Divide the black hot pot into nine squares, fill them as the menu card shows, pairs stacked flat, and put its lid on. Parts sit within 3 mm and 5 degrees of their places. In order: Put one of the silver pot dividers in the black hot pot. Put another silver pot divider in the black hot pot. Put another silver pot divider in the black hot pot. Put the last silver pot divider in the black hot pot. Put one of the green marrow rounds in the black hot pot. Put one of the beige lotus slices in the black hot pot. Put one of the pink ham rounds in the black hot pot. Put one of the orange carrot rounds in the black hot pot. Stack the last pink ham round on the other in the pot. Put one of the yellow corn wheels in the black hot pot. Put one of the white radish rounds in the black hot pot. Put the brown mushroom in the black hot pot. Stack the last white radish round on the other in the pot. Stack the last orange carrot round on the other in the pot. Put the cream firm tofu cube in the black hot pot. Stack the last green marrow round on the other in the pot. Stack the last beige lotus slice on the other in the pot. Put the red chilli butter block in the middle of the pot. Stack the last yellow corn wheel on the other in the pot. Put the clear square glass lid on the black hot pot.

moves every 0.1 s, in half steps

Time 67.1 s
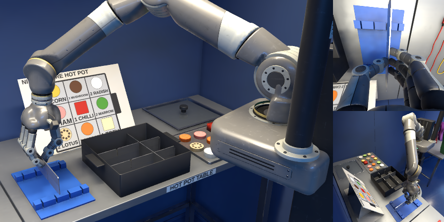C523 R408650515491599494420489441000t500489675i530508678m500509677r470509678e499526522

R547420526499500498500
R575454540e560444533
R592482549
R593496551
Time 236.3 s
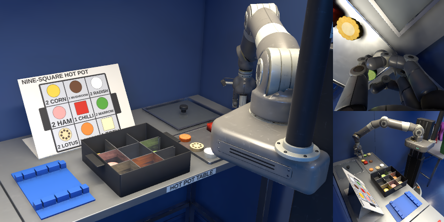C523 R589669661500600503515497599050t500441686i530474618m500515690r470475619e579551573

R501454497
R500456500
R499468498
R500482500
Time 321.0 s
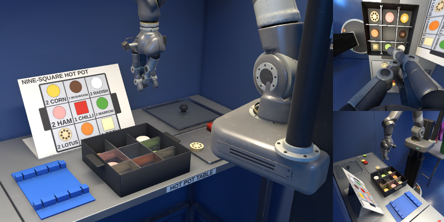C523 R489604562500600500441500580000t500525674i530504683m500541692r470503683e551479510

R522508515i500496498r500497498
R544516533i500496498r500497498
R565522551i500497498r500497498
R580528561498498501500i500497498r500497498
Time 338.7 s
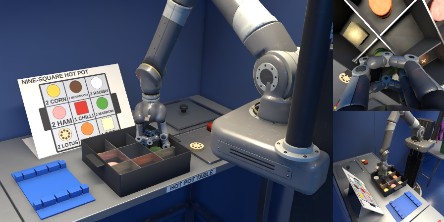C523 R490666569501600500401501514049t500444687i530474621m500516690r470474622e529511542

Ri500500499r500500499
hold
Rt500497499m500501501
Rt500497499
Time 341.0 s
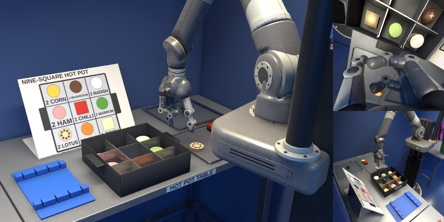C523 R514646583499600501418499557062t500428682i530474620m500513688r470474620e548496538

R583504550501536502500t500497499
R582506548501536502500t500497499
R578512545502538499500t500497499
R570520543502536499500t500497499
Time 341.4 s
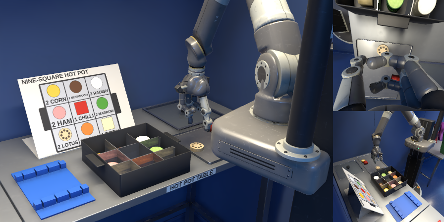C523 R530648592499600502435498576065t500425681i530474620m500513688r470474620e555497541

R554532534503536501500t500497499
R541542523503534501500t500497499
R522542511503526501500t500497499
R505534504503518501500t500497499
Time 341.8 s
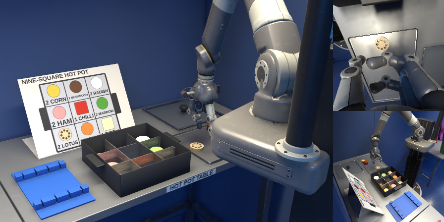C523 R539656597498600503455497589068t500422680i530474620m500513688r470474620e557502547

R500518500502510499500t500497499
Rt500497499
R500498500500500500500t500497499
Rt500497499
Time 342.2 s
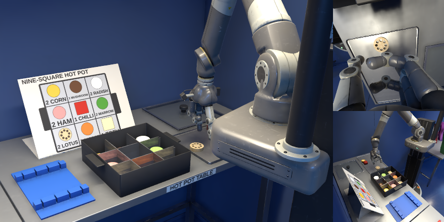C523 R539658597499600503460496591071t500419679i530474620m500513688r470474620e556504548

Rt500497499
Rt500497499
Rt500497499
Rt500497499
Rt500497499
Rt500497499
Rt500499500
Rt500499500
hold
Rt500502501
hold
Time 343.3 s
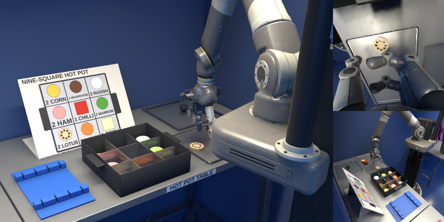C523 R539658597499600503459496591076t500414678i530474620m500513688r470474620e556504548

hold
Rt500503501
hold
Rt500503501
hold
Rt500502501
Rt500502501
Rt500502501
Rt500497499
Rt500497499
hold
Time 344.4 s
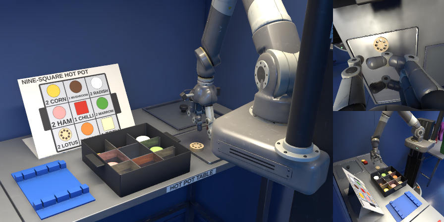C523 R539658597499600503459496591073t500417679i530474620m500513688r470474620e556504548

Rt500497499
Rt500497499
Rt500497499
Rt500497499
hold
Rt500497499
hold
hold
Rt500498499
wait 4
Rt500501501
Rt500502501
hold
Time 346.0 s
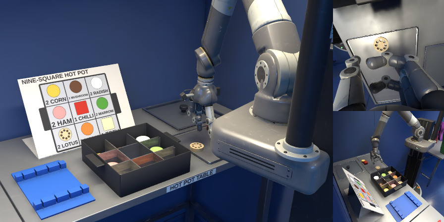C523 R539658597499600503459496591079t500411678i530474620m500513688r470474620e556504548

Rt500503501
Rt500503501
Rt500503501
Rt500503501
Rt500503501
Rt500503501
Rt500503501
R497502499t500504501
R491510496t500504501
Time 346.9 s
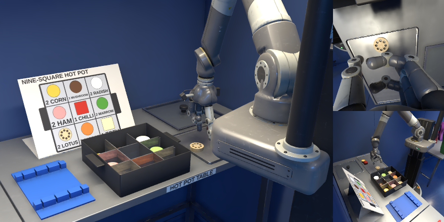C523 R538659597499600503459496591072t500418680i530474620m500513688r470474620e556504548

R482518492t500504501
R473530488t500503501
R470538487t500503501
R478536489t500503501
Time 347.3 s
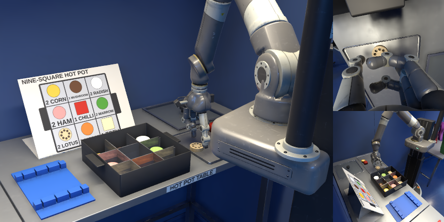C523 R533666595499600503459497591069t500422681i530474620m500513688r470474620e551508551

R489528492t500503501
R495522496t500503501
R499520498t500503501
Rt500503501
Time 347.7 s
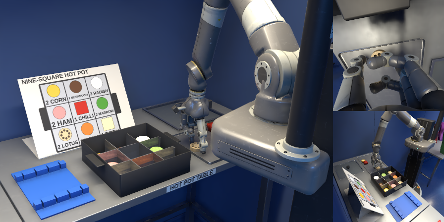C523 R532671594499600503459497591066t500424682i530474620m500513688r470474620e548512553

R500502500t500503501
Rt500503501
Rt500503501
Rt500504501
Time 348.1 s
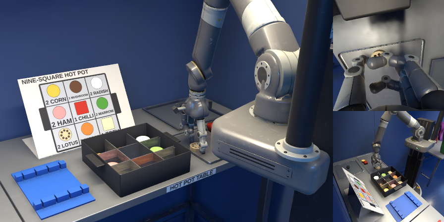C523 R532671594499600503459496591063t500428683i530474620m500513688r470474620e548512553

Rt500505501
R500502500
Rt500504501
Rt500504501
Rt500504501
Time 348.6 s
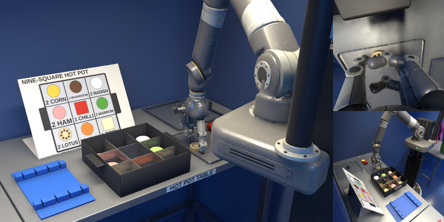C523 R532671594499600503459496591058t500432684i530474620m500513688r470474620e548512553

Rt500504501
Rt500504501
Rt500504501
Rt500504501
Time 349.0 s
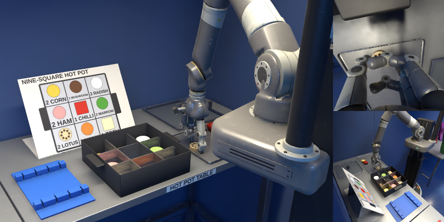C523 R532671594499600503459496591053t500437685i530474620m500513688r470474620e548512553

Rt500504501
Rt500505501
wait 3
Rm500498500
hold
hold
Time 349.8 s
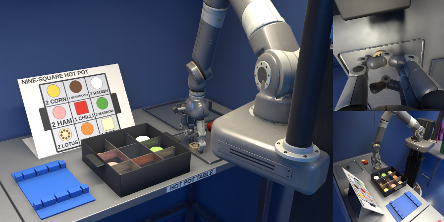C523 R532671594499600503459496591051t500441686i530474620m500515689r470474620e548512553

R501482502
R501460502
R500436500500504500500
R497422495500510500500
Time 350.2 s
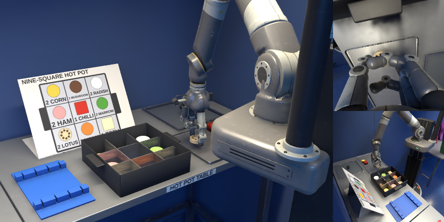C523 R532661594499600504462496592050t500441686i530474620m500515689r470474620e550506549

R485412486500514500500
R472416470497518499500
R454442448497518499500
R439474429499518498500
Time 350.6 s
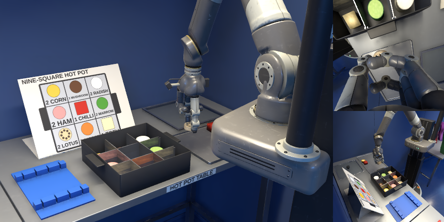C523 R524645586499600504474496596050t500441686i530474620m500515689r470474620e548494536

R434492423500516500500
R433498421500516500500
R434498420499516498500
R430498420497514499500
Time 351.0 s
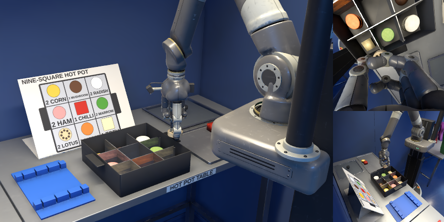C523 R509645568500600504486496599050t500441686i530474620m500515689r470474620e538491524

R428498421498514501500
R428500421500514500500
R432500419500516500500
R431500417498516501500
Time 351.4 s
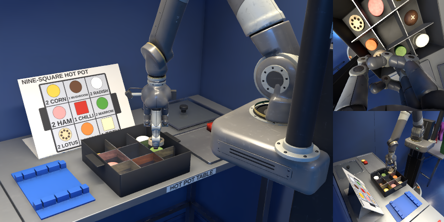C523 R493645551500600503498497600050t500441686i530474620m500514689r470474620e528490513

R430500420498514501500
R430502420498514501500
R430502420500514500500
R434502427500514500500
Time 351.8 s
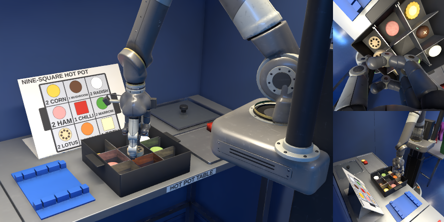C523 R478645533501600503509497600050t500441686i530474620m500514689r470474620e519491501

R453512446498512501500
R474522471498510501500
R490518490
hold
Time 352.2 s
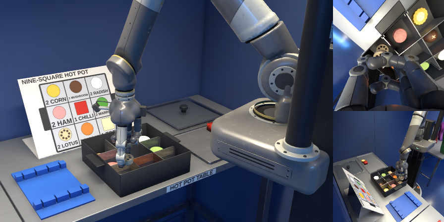C523 R472648527501600503515497599050t500441686i530474620m500514689r470474620e514494496

hold
hold
hold
hold
hold
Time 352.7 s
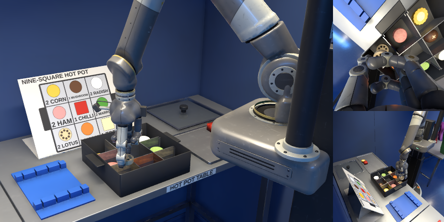C523 R472648527500600502515498599050t500441686i530474620m500514689r470474620e514494497

R501518502502500499500
R501538502
R500554500
R502560499
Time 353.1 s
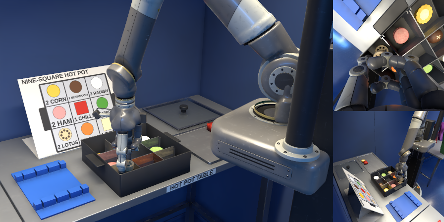C523 R473656527501600503515497599050t500441686i530474620m500514689r470474620e509499498

R502556499
R500544500
R500530500
R502520499
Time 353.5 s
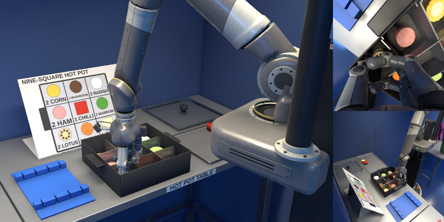C523 R473666527501600503515497599049t500441686i530474620m500514689r470474620e503506502

hold
R500502500
hold
hold
Rt500496499m500499500
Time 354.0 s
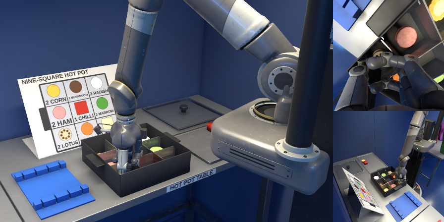C523 R473667527501600503515497599049t500441686i530474620m500514689r470474620e503507502

Rm500499500
Rt500496499m500499500
Rt500496499m500501500
Rt500496499m500501500
Rt500496499
Rt500496499
Rt500496499
Rt500496499m500501500
Rt500496499
Rm500501500
Rt500496499
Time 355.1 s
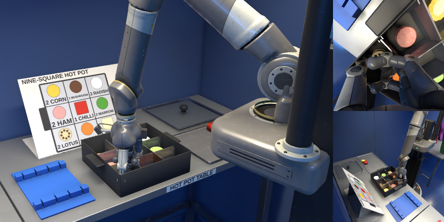C523 R473667527501600503515497599053t500437685i530474620m500513688r470474620e503507502

Rt500498499
R497492499m500501500
R497480499
R497460499e524472493
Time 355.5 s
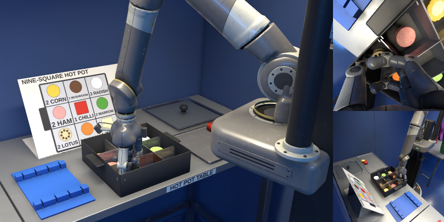C523 R473665528501600503514497599052t500438684i530474620m500513688r470474620e504505502

R499444498
R501426497
R501416497
R503432501t500497499
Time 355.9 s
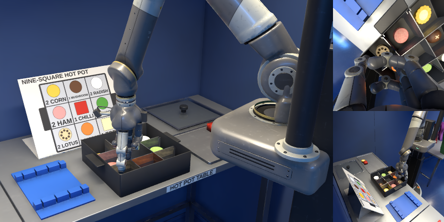C523 R473650527500600503515497599055t500436684i530474620m500513688r470474620e513495497

R501456502t500497500
R498480501t500497500
R500494500t500497499
Rt500497499
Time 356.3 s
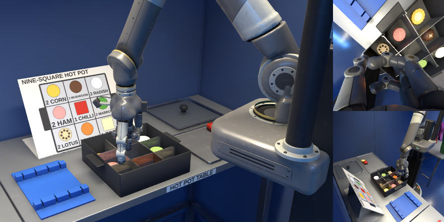C523 R473644527501600503515497599058t500432683i530474620m500513688r470474620e517492495

Rt500497499
Rt500497499
Rt500497499
Rt500475492
Rt500475492
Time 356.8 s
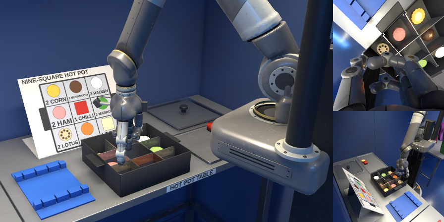C523 R473644527501600503515497599071t500419680i530474620m500513688r470474620e517492495

Rt500476491
Rt500482491
Rt500485491
Rt500487491
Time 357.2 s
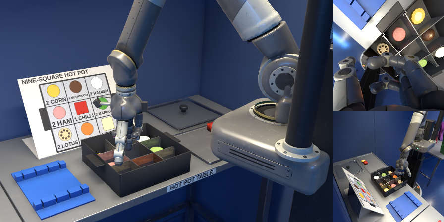C523 R473644527501600503515497599093t500397670i530474620m500513688r470474620e517492495

Rt500489492
Rt500493495i500502506m500504501r500502506
Rt500501501i500512531m500524502r500512531
Rt500510508i500552559m500548500r500552559
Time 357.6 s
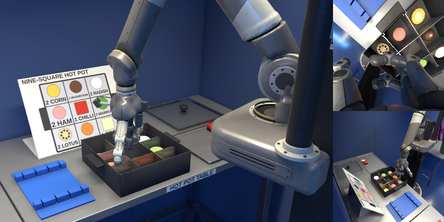C523 R473644527501600503515497599112t500390665i530479638m500525690r470479638e517492495

Rt500516511i500592556m500562493r500592556
Rt500516509i500601528m500556488r500601528
Rt500512506i500571502r500571502
Ri500535493m500518493r500535493
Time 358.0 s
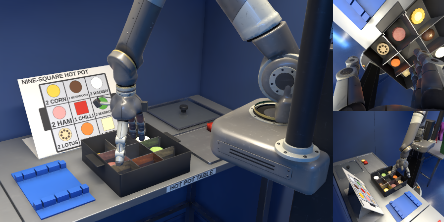C523 R473644527501600503515497599152t500406675i530582681m500586680r470582681e517492495

Ri500514496r500514496
Ri500506498r500506498
Rt500508504i500499501m500497501r500498501
Rt500538512i500484506m500486506r500483506
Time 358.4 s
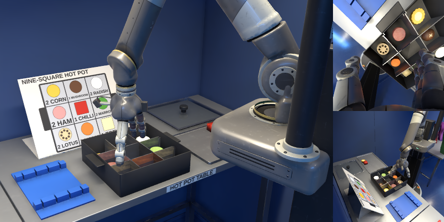C523 R473644527501600503515497599152t500411678i530589679m500589679r470588679e517492495

Rt500579511i500456512m500458512r500456512
Rt500612492i500431510m500433510r500431509
Rt500611470i500445505m500436505r500444505
Ri500466500r500467500
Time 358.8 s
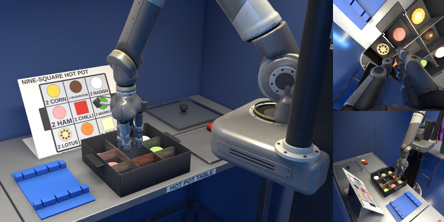C523 R473644527501600503515497599000t500516678i530526691m500532692r470525690e517492495

Ri500486499
Ri500489499m500481498r500491499
Rt500525483m500475497r500491499
Ri500506500r500506500
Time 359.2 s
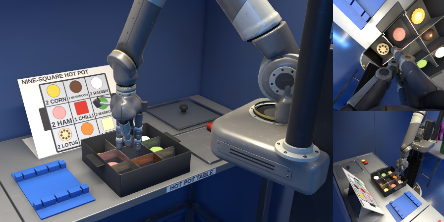C523 R473644527501600503515497599000t500522675i530514690m500538692r470515689e517492495

Ri500506501r500506500
Ri500506500r500505500
Ri500500499r500493498
Ri500500499r500491498
